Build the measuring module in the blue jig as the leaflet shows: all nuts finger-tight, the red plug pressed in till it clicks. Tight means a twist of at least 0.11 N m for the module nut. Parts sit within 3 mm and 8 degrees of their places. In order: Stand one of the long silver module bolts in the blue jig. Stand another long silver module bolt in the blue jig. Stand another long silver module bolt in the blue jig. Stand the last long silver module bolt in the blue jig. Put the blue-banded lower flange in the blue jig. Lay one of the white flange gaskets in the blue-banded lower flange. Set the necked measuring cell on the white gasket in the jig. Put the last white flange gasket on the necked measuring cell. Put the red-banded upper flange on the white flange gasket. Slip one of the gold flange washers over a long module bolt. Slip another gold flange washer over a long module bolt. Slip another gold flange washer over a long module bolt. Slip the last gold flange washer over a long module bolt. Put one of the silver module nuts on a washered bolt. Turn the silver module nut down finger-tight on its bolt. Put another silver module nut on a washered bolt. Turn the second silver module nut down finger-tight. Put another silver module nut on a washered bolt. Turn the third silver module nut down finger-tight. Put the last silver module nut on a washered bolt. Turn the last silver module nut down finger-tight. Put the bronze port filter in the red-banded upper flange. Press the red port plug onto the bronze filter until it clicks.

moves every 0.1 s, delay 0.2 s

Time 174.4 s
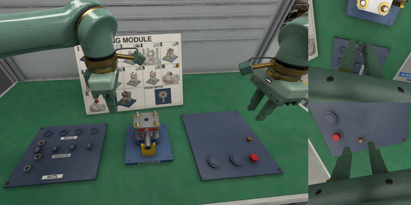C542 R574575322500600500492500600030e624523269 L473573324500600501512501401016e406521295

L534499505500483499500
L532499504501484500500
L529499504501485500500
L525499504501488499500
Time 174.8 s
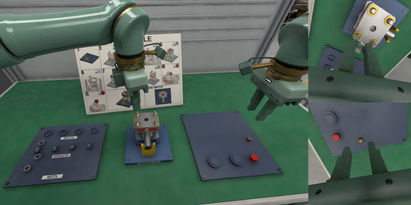C542 R574575322500600500492500600030e624523269 L489573326500600500538500407016e420522300

L520500503500490499500
L516506502500492500500
L512512502500494500500
L507513501501497500500
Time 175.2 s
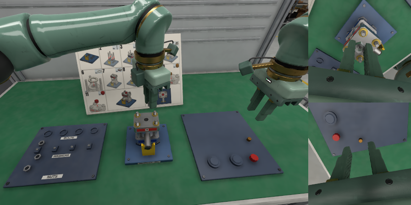C542 R574575322500600500492500600030e624523269 L499573328500600500554500416016e431523302

L501510500
L499506498
L499502499
hold
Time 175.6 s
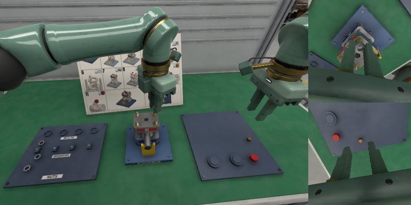C542 R574575322500600500492500600030e624523269 L501578329499600501557501418016e434526303

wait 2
L500500499
L500501500499499500500
L500502500
hold
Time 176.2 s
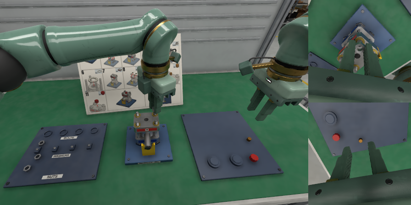C542 R574575322500600500492500600030e624523269 L501578329500600501557501418016e434526304

L500501499
hold
L500501500
hold
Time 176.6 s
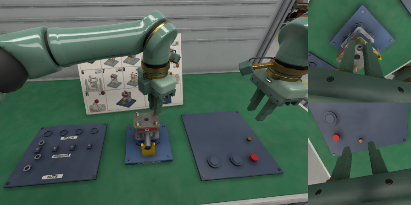C542 R574575322500600500492500600030e624523269 L501579329499600500557500418016e434527304

L500501499
L499501499
L499501499
hold
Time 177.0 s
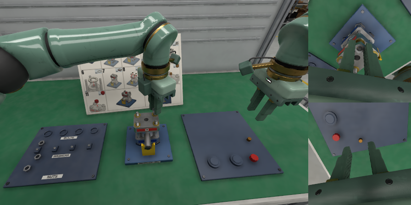C542 R574575322500600500492500600030e624523269 L501580329499600500557500418016e434527304

L500501499
hold
L500501500
hold
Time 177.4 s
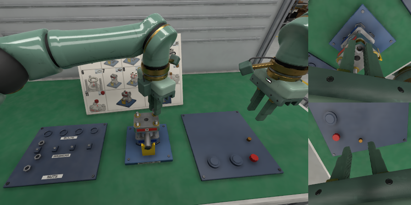C542 R574575322500600500492500600030e624523269 L501580329499600500558500418016e434527304

L500501499
L500501499
hold
hold
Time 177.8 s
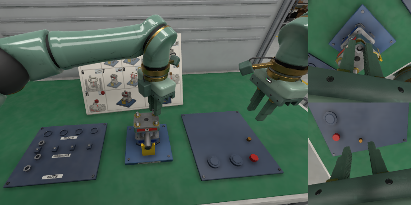C542 R574575322500600500492500600030e624523269 L501581329499600500558500418016e434528304

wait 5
L500500499500500500504
hold
hold
hold
L500499500
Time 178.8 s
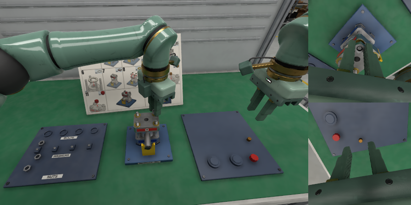C542 R574575322500600500492500600030e624523269 L501581329499600500558501418016e434528304

hold
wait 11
L500499499500502499500
L500499499500508499500
L500499499500513500500
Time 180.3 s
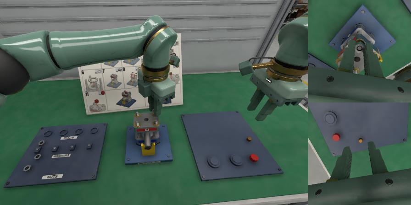C542 R574575322500600500492500600030e624523269 L501581329499600500557500418016e434528304

L500499499500515500500
L500499500500516500500
L500499500500516500500
L500499500500515500500
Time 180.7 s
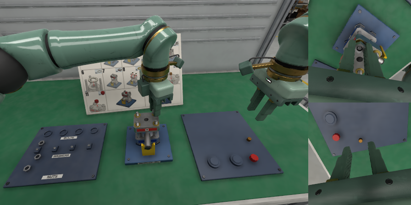C542 R574575322500600500492500600030e624523269 L501581329500600500541500409016e434527304

L500499499500515499500
L500499499500515499500
L500499500500516500500
L500499500500516500500
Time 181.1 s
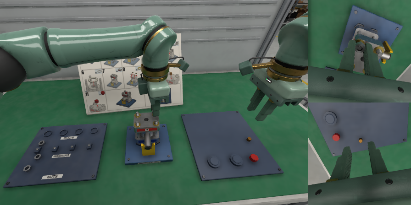C542 R574575322500600500492500600030e624523269 L501581329500600500519500402016e434526303

L500499499500515500500
L500499499500515500500
L500499500500515500500
L500499500500515500500
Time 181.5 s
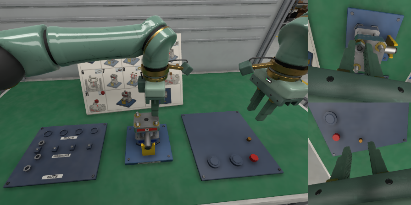C542 R574575322500600500492500600030e624523269 L501581329500600500495500400016e434525303

L500499500500516500500
L500499499500516500500
L500499499500515500500
L500499500500513499500
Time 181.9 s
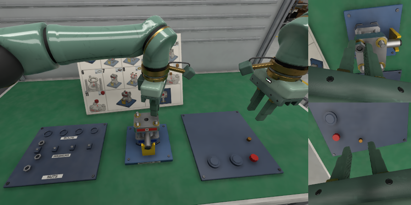C542 R574575322500600500492500600030e624523269 L501581329500600500472500404016e434524303

L500499500500508500500
hold
hold
hold
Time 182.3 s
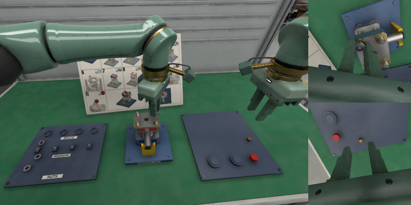C542 R574575322500600500492500600030e624523269 L501581329500600500457500410016e434523303

L500499499500509499500
L500499499500521499500
L500499500500529500500
L500499500500531500500
L500499499501531500500
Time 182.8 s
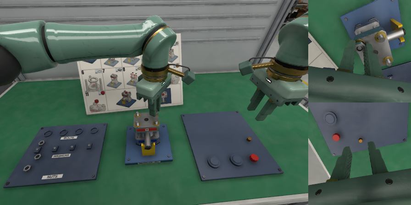C542 R574575322500600500492500600030e624523269 L501581329501600500445500417016e434523303

L500499500501531500500
L500499500500531500500
L500499500500531500500
L500499500500531499500
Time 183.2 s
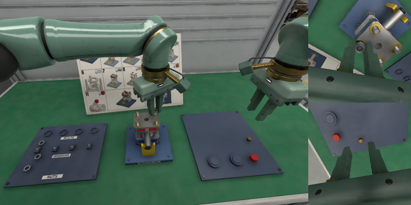C542 R574575322500600500492500600030e624523269 L501581329501600500413501451016e434521302

L500499500500531499500
L500499500500531500500
L500499499501530500500
L500499499501521500500
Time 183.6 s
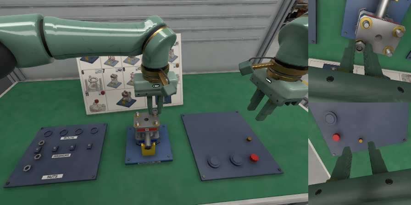C542 R574575322500600500492500600030e624523269 L501581329501600499400501495016e434519302

L500499500500510500500
hold
hold
L500499499500500500515
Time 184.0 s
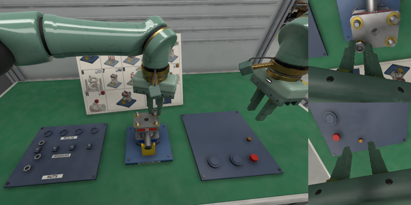C542 R574575322500600500492500600030e624523269 L501581329501600499403501526016e435518302

L500499499500500500510
hold
L500500500
hold
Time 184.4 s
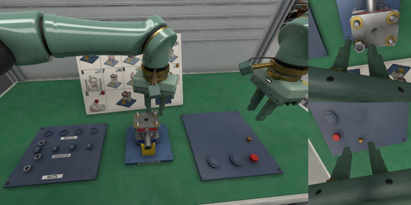C542 R574575322500600500492500600030e624523269 L501581329501600499404501527026e435518302

hold
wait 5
L500499499500496500500
L500499499500485500500
L499500499500474500500
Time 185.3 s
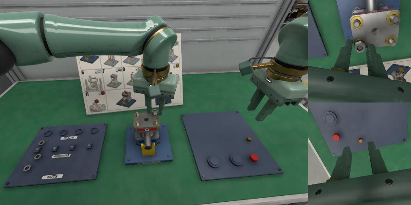C542 R574575322500600500492500600030e624523269 L501581329501600499403501526026e435518302

L499500499500469500500
L500499500500469500500
L500499500500469500500
L500500499500469500500
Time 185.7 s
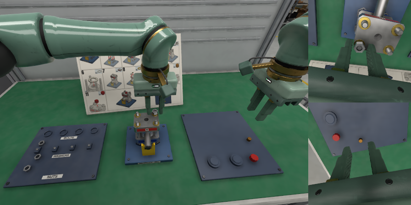C542 R574575322500600500492500600030e624523269 L501581329501600499401501488026e434519302

L500500499500469500500
L500500499500469500500
L500499500500470500500
L500499500500470500500
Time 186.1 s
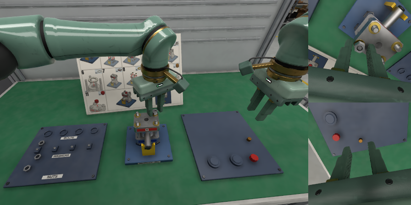C542 R574575322500600500492500600030e624523269 L501581329501600499417501445026e434520302

L500499500500469500500
L500500499500469501500
L500500499500469501500
L500500499500469500500
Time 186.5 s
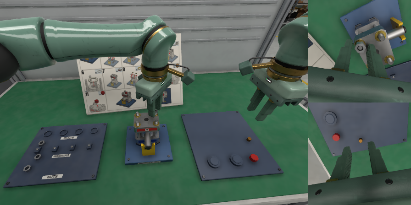C542 R574575322500600500492500600030e624523269 L501581329501600500450500413026e434521302

L500499499500469500500
L500499499500469500500
L500500500500469500500
L500500500500469500500
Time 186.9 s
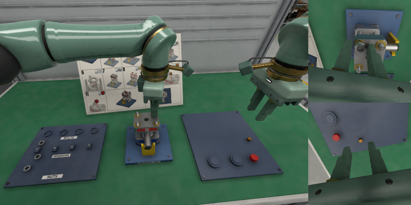C542 R574575322500600500492500600030e624523269 L501581329501600500495500400026e434522303

L500499500500469500500
L500499499500470500500
L500500499500470500500
L500500499500469501500
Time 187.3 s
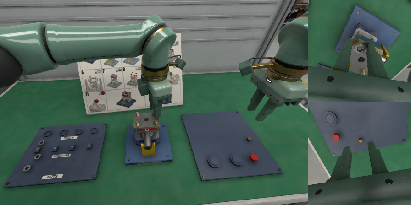C542 R574575322500600500492500600030e624523269 L501581329501600500540500408026e434524303

L500499499500469501500
L500499499500469500500
L499500500500469500500
L499500500500469500500
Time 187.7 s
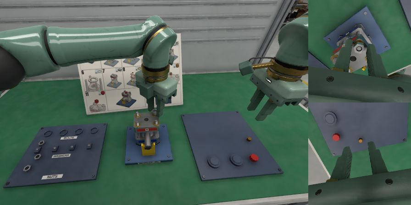C542 R574575322500600500492500600030e624523269 L502581329500600500577500436026e434525303

L500499500500473500500
L500499499500485500500
hold
hold
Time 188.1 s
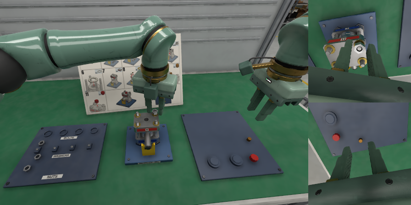C542 R574575322500600500492500600030e624523269 L502581329500600500596500472026e433527304

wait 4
L500500499501500500495
hold
L500499500500500500495
L499499500
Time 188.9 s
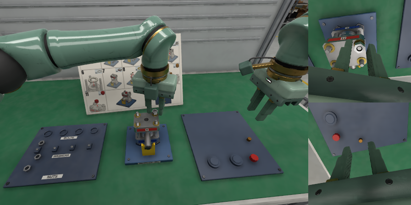C542 R574575322500600500492500600030e624523269 L502581329500600500596500473021e433527304

L500499499500500500495
hold
L500499499500500500495
L500499500500500500504
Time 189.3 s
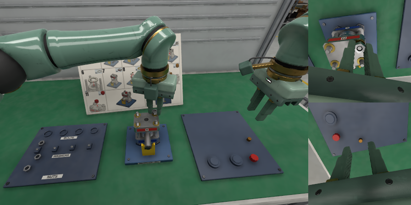C542 R574575322500600500492500600030e624523269 L502581329500600500596500473016e433527304

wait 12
L500499499500504500500
L500499499500519500500
L500499499500534500500
L500499499500540500500
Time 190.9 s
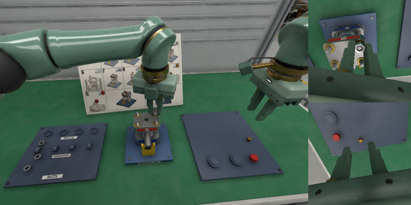C542 R574575322500600500492500600030e624523269 L502581329500600500596500471016e433527304

L500499500500540500500
L500499500500539500500
L500499500500540499500
L500499499500540499500
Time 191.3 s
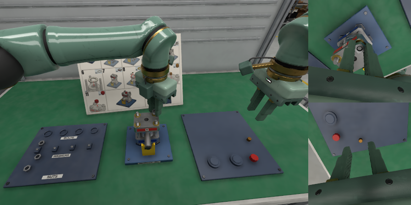C542 R574575322500600500492500600030e624523269 L501581329500600500567500425016e434524303

L500499499500540500500
L500499500500540500500
L500499500500540499500
L499499500500540499500
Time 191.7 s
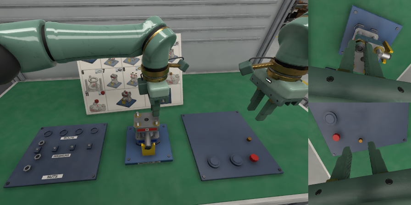C542 R574575322500600500492500600030e624523269 L501581329500600500513500401016e434522303

L500499499501540500500
L500499499501540500500
L500499500500540500500
L500499500500540499500
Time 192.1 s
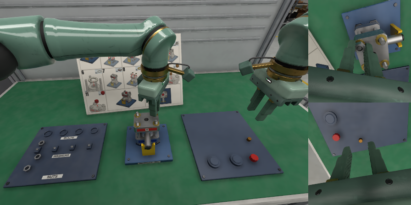C542 R574575322500600500492500600030e624523269 L501581329501600500455500411016e434520302

L500499500500540499500
L500499499500539500500
L500499499500540500500
L500499499500540500500
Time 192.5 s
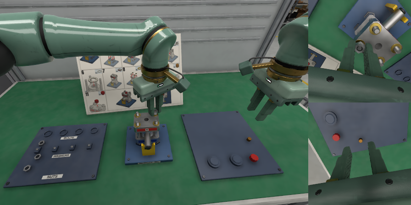C542 R574575322500600500492500600030e624523269 L501581329501600499413501452016e435518302

L500499500500540499500
L500499500500535499500
L500499500500520500500
hold
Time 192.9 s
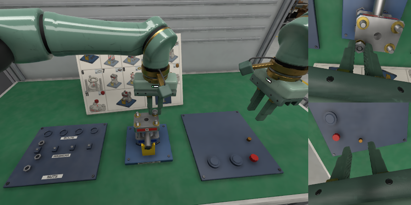C542 R574575322500600500492500600030e624523269 L501582329501600499400501509016e435517301

hold
L500499499500500500514
L500499499500500500510
hold
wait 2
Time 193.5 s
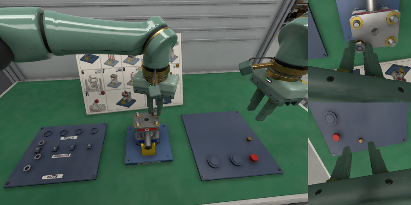C542 R574575322500600500492500600030e624523269 L501582329500600498404501527016e436516301

L500500500
hold
hold
hold
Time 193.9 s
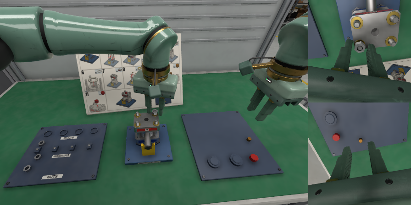C542 R574575322500600500492500600030e624523269 L501581329500600498404501527026e436516301

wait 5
L500499499500496500500
L499499499500485500500
L499499499500474500500
L500500499500470500500
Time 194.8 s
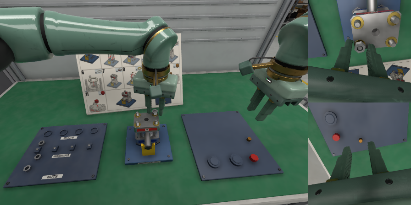C542 R574575322500600500492500600030e624523269 L501581329500600498402501521026e436517301

L500500500500469500500
L500499500500469500500
L500499499500469500500
L500500499500469500500
